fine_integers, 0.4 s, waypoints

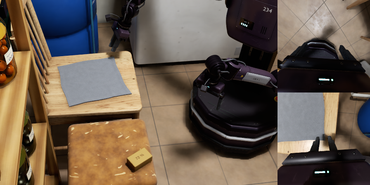R 393 -575 524, 35 -24 -91, -56 -83 0, 28. L 372 -46 463, 0 0 -100, 0 -100 0, 110. Camera 1468 343 1586, -59 -41 -70, -60 80 3
39261,-57478,52423,28203,-8561,6286,2836,37239,-4582,46333,-31406,-6,15,11000

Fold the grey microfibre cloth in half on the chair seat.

39317,-57538,51640,28204,-8562,6277,2836,37205,-4560,46182,-31406,-5,15,11000
